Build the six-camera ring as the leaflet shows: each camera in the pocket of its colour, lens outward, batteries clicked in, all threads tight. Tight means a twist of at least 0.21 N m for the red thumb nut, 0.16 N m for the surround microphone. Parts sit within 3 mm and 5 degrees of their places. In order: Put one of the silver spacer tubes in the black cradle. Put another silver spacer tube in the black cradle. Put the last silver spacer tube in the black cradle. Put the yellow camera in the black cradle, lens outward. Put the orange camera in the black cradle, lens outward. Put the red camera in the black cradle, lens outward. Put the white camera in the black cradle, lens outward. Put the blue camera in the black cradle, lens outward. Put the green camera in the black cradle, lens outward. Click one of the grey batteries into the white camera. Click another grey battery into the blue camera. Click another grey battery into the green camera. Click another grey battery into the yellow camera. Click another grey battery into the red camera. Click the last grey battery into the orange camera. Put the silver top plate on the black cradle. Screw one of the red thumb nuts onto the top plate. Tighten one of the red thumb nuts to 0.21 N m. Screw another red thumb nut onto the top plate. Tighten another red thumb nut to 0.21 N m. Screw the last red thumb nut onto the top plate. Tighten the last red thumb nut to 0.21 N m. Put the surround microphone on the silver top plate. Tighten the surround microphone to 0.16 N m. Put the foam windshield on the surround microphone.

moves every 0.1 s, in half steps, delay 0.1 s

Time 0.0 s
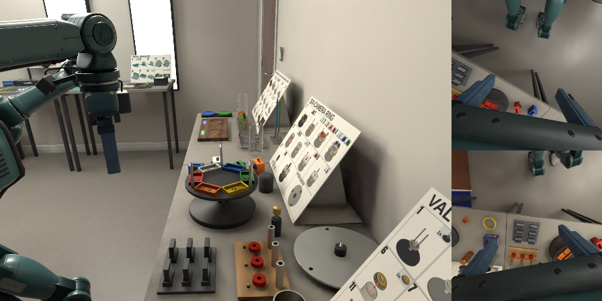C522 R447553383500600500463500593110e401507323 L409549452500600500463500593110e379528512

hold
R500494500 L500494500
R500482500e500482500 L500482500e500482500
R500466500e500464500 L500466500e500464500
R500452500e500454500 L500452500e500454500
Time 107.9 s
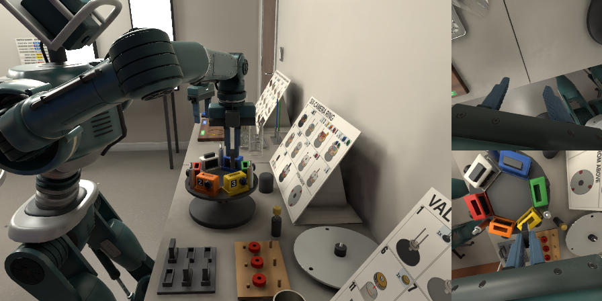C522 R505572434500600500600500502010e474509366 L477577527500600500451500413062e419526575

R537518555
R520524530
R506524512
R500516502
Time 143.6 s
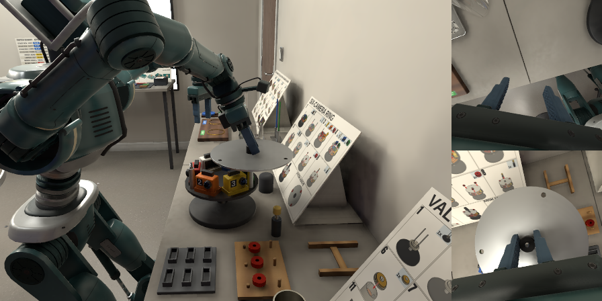C522 R515569432541591500501499400025e466497366 L477577527500600500451500413062e419526575

R425514563
R445522547
R470526528e505498532
R488524510e504502518
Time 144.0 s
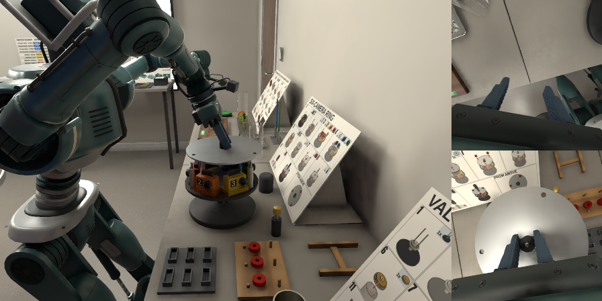C522 R500572445541591500501499400025e467494376 L477577527500600500451500413062e419526575

R496512502
R498502500
hold
hold
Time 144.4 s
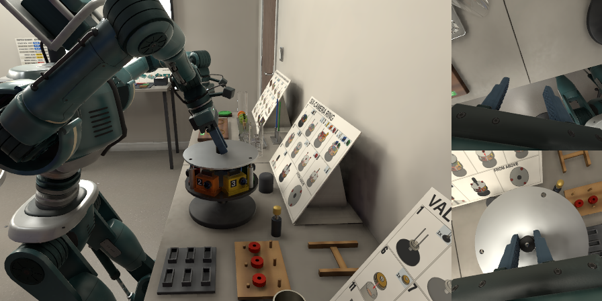C522 R498575447541591500501500400025e467494379 L477577527500600500451500413062e419526575

R500500500
R500502502500498500500
R500504502
R500506500
R500510500
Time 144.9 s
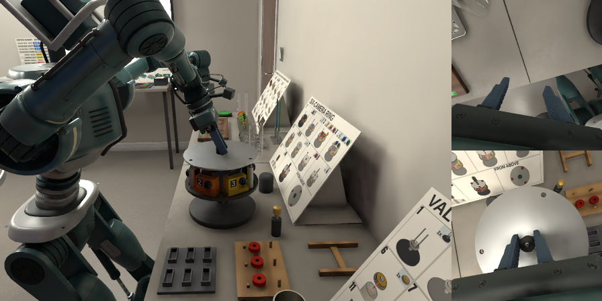C522 R498576447541591500502500400025e468494379 L477577527500600500451500413062e419526575

R498510500
hold
R498500502
hold
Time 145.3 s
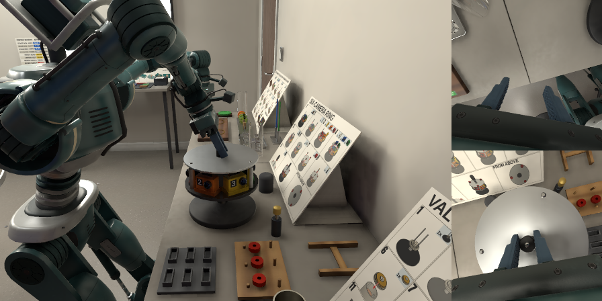C522 R498579447541591500502500400025e469495380 L477577527500600500451500413062e419526575

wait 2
R500498500
R500502500
R500506500
R498508500
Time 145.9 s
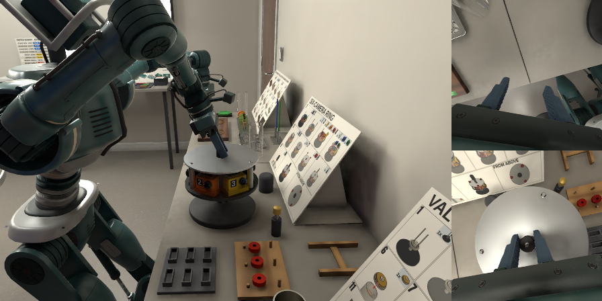C522 R498579447541591500502500400025e469496380 L477577527500600500451500413062e419526575

R498508500
R498506500
hold
hold
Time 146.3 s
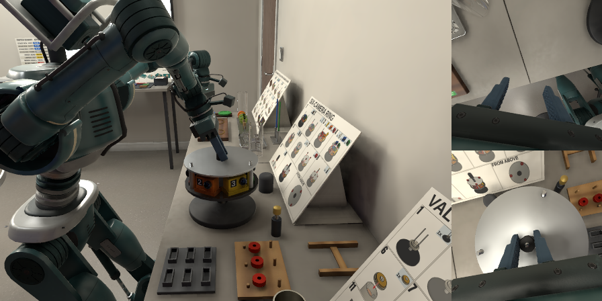C522 R498581447541591500502500400025e469496381 L477577527500600500451500413062e419526575

R500502500500500500515
R500502500500500500513
hold
hold
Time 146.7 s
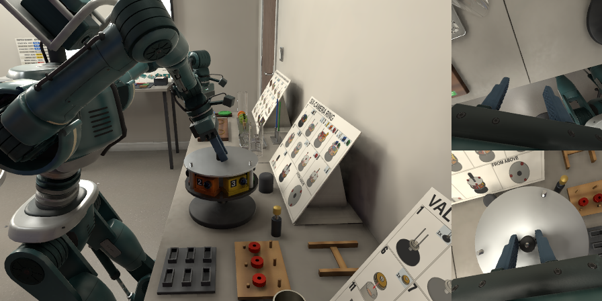C522 R498581447541591501502500400036e469496381 L477577527500600500451500413062e419526575

hold
hold
R500486500
R500470498
R502454492500496502500
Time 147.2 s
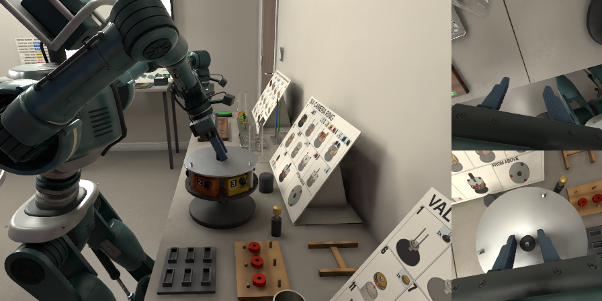C522 R498579447541591500502500400038e469496380 L477577527500600500451500413062e419526575

R506450480500488504500
R519460456500466506500
R527476434498444510500
R531492419496426514500
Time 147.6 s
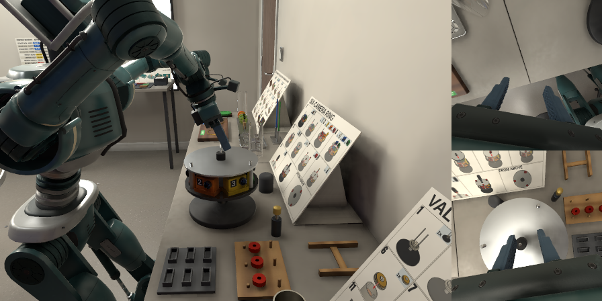C522 R500570441537593507518500402038e467495371 L477577528500600500451500413062e419526575

R531502413494418516500e494582382
R531512408490412516500e498600398
R532522406488412514500e497600424
R532534407486408510500e499598446
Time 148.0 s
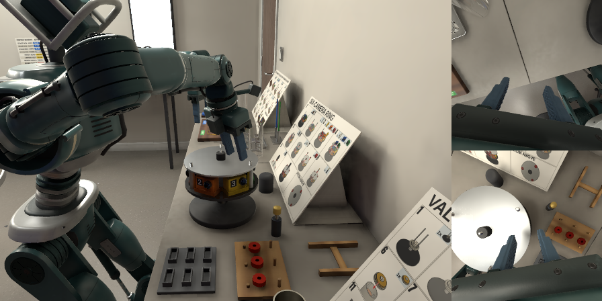C522 R507571423519597518570500428038e465510347 L477577527500600500451500413062e419526575

R527558408482402508500e501582466
R523582418480398506500
R519600434478398504500
R515606450480402500500
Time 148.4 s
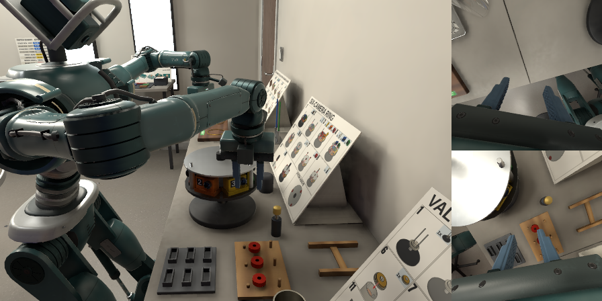C522 R513585405501599513600500490038e465527339 L477577527500600500451500413062e419526575

R510596470482414496500
R508584484486430496500
R506572492492454496500
R502562494496476498500
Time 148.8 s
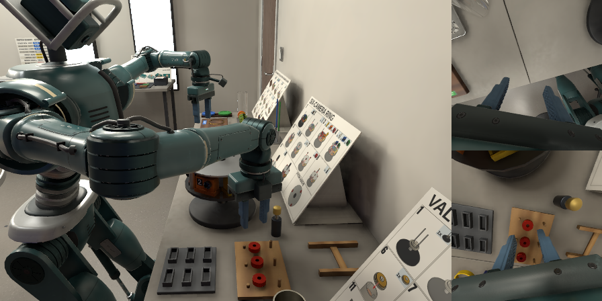C522 R515604399499600501589500546038e468536341 L477577527500600500451500413062e419526575

R498542496498490498500e502512504
R498526500e502504502
hold
hold
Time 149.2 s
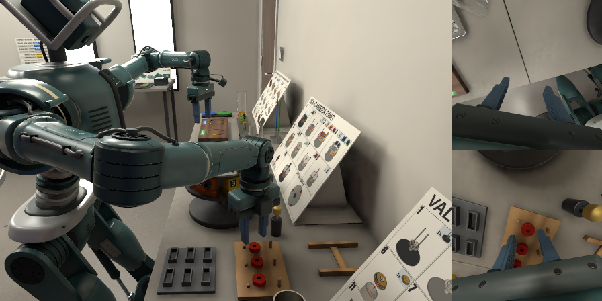C522 R515612398500600500585500552038e469539342 L477577527500600500451500413062e419526575

R500500500
hold
R500502500
R502512500
R504522500
R504530500
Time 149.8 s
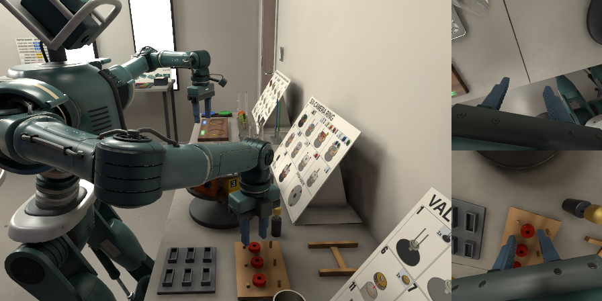C522 R515614398500600500586500552038e469540342 L477577527500600500451500413062e419526575

R502530500
R502526502
R500518502
hold
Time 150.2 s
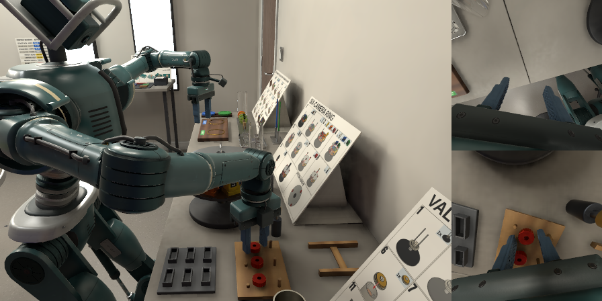C522 R515620399500600500586500552038e470542343 L477577527500600500451500413062e419526575

hold
R500500500500500500479
hold
hold
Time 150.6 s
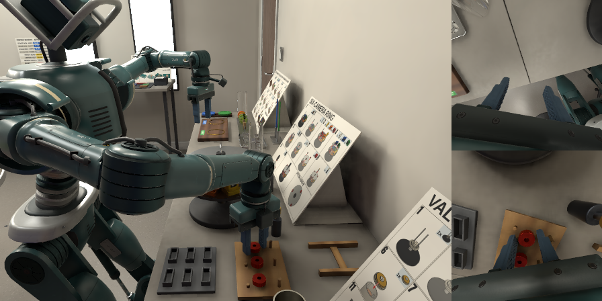C522 R515620399500600500586500552031e470543343 L477577527500600500451500413062e419526575

hold
hold
hold
R502486500
R502468500
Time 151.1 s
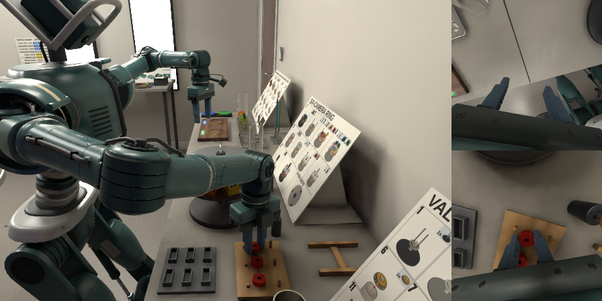C522 R515620399500600500586500552026e470543343 L477577527500600500451500413062e419526575

R500438504
R496414508
R494392520
R489380534500496500500e504442512
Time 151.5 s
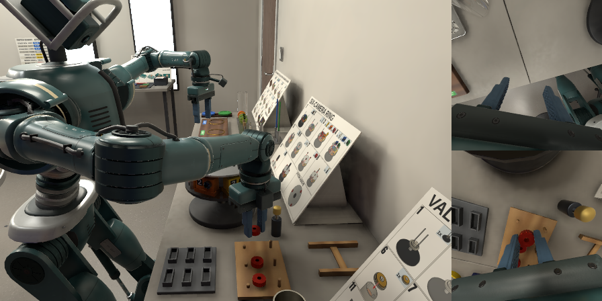C522 R515606400500600500586500552026e469538342 L477577527500600500451500413062e419526575

R483384554500476500500
R479396570500450500500
R475416586500422502500
R470436596500406500500
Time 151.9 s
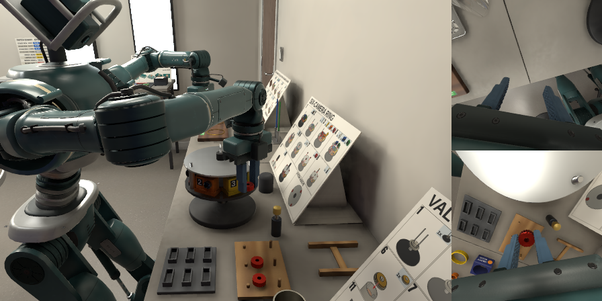C522 R511583412501600500571499571026e471527347 L477577527500600500451500413062e419526575

R466452607500398500500
R464460613500396500500e531478589
R468464613500398500500
R470466612500398500500
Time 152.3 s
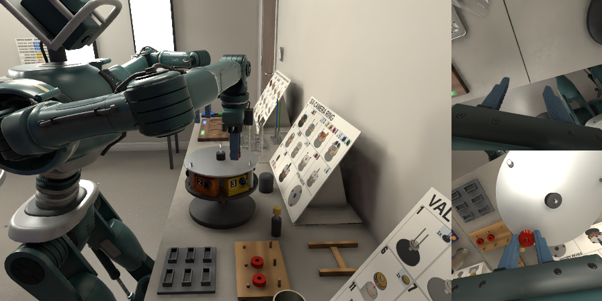C522 R504573434500600500505500600026e477522362 L477577527500600500451500413062e419526575

R470474610500400500500
R472480604500404500500
R478484594502416500500
R483486580502432500500
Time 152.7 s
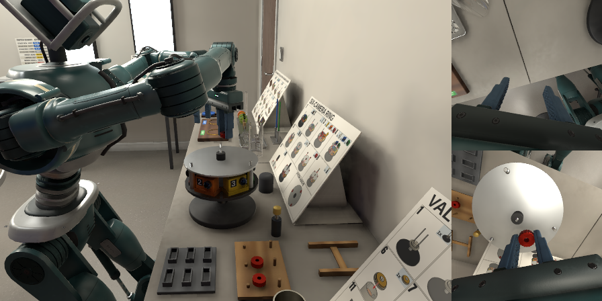C522 R498567456500600500439500579026e480521382 L477577527500600500451500413062e419526575

R485494568502454500500
R487502554500474500500
R491512532500490498500
R496516512
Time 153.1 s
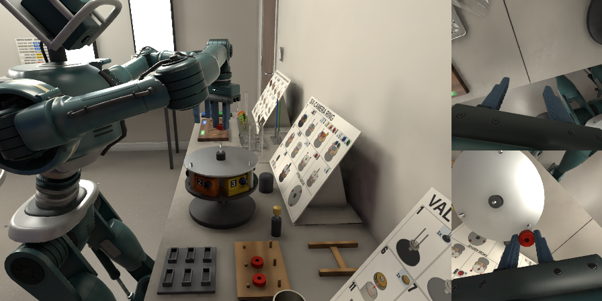C522 R495567469500600500419500558026e480521396 L477577527500600500451500413062e419526575

hold
R500504500
hold
hold
R502514498
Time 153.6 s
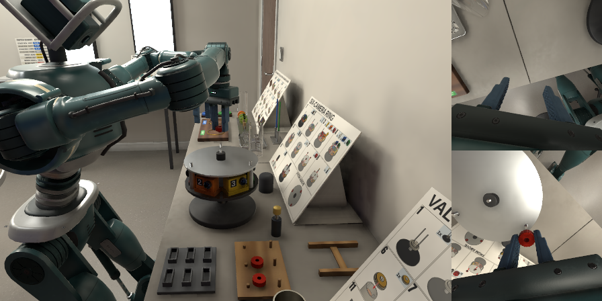C522 R495568470500600500418500558026e480522397 L477577527500600500451500413062e419526575

R504528498
R502536500
R500534502
R498526500
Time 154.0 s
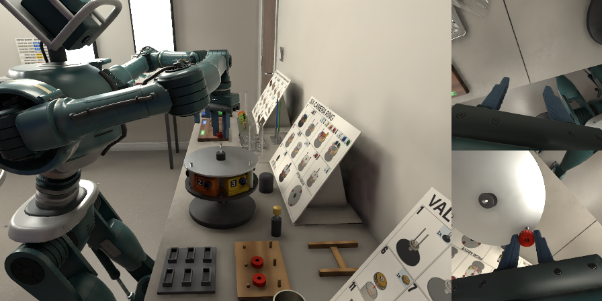C522 R495574470500600500418500558026e480524397 L477577527500600500451500413062e419526575

R500518498
R500510498
R500504500
hold
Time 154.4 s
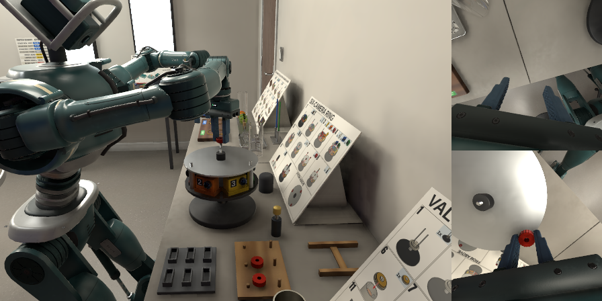C522 R495578470500600500418500558026e481526396 L477577527500600500451500413062e419526575

hold
R500500500
R502504500
R502508500
R502510500
R500512500
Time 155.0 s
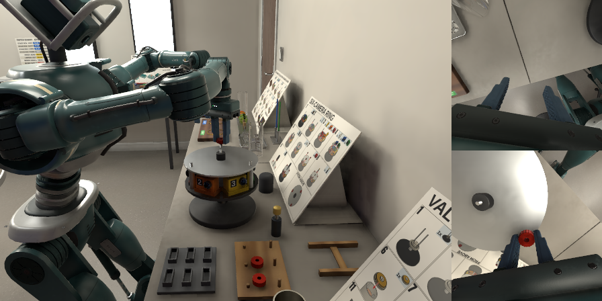C522 R495578470500600500418500558026e481527396 L477577527500600500451500413062e419526575

R500516500
hold
R502502500
hold
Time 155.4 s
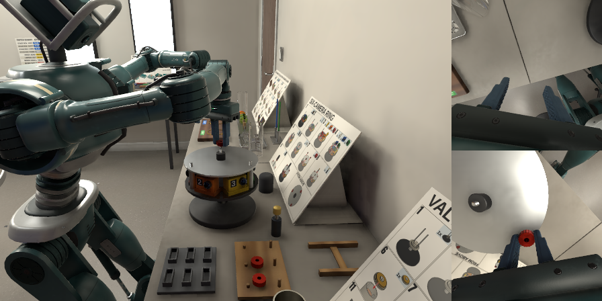C522 R495580470500600500418500558026e481528396 L477577527500600500451500413062e419526575

hold
R502502500500546500500
R502502500500592500500e498488500
R502502500500616500500
R500502500500618500500
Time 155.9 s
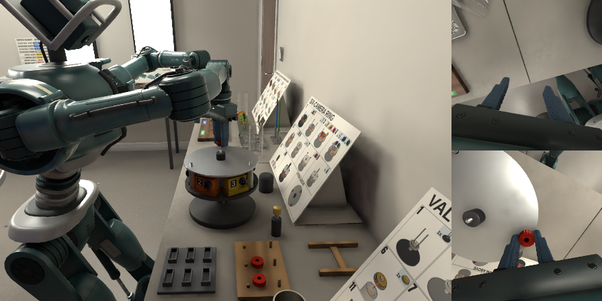C522 R495580470500600500448500585026e481527396 L477577527500600500451500413062e419526575

R500502500500618500500
R500502502500616500500
R500502502500616500500
R500502502500616500500e496484500
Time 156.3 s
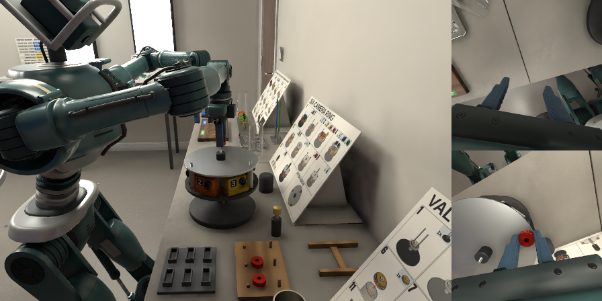C522 R495580470500600500529500596026e481525396 L477577527500600500451500413062e419526575

R500502502500614500500
R500502502500616500500
R500502502500616500500
R500502502500616500500
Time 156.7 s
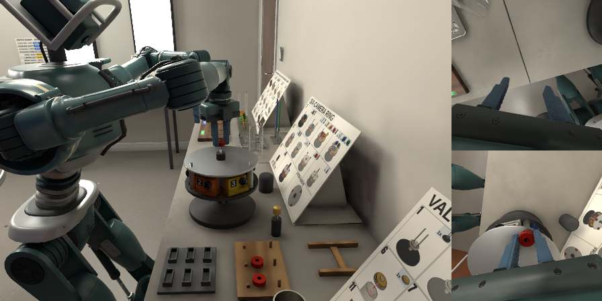C522 R495580470500600500590500543026e480522397 L477577527500600500451500413062e419526575

R500502502500618500500
R500502502500616500500
R500502502500616500500e492476504
R500500502500616500500
